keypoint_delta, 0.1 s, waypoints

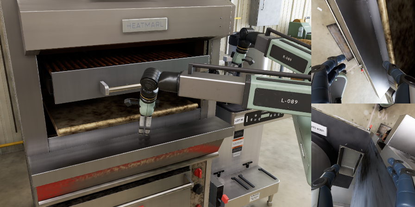R 421 450 1592, -16 97 18, -63 4 -77, 114, tips 0 -65 147, 12 66 148, -12 66 148. L -44 494 1097, -12 86 49, 2 -50 87, 89, tips 0 56 146, 12 -50 147, -12 -50 147. Camera 1471, 0 36 93, 100 0 0

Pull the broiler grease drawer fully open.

R512516503499493502484493535t500499499i500501499m500501499 L498537503477474505493481553t500492500i500512500m500512500
